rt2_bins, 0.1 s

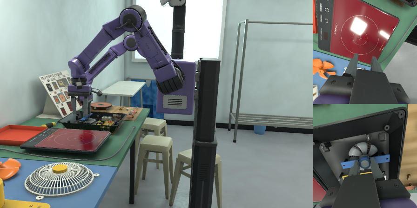R 574 -158 63, 0 0 -100, 0 -100 0, 34. L 475 211 179, 0 0 -100, -99 -16 0, 40. Base. Camera 10 1438 510, 9 -97 -22, -99 -10 4

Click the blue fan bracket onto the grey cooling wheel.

0 129 129 127 129 128 128 189 128 128 128 128 128 128 147 128 128 128
